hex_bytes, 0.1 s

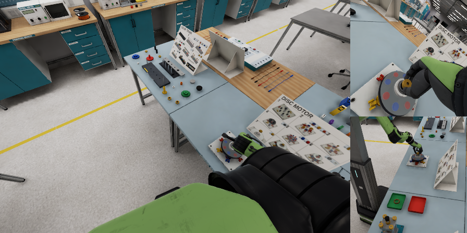R 352 731 301, 0 100 0, 73 0 68, 19, tips 15 29 124, 24 63 125, 7 63 125, -10 43 56. Base. Head -22 56. Camera 839, 0 83 56, 100 0 0

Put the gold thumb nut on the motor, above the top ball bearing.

80080080E7FA8048E7F46800800800800800800800800800800800800800800800800800
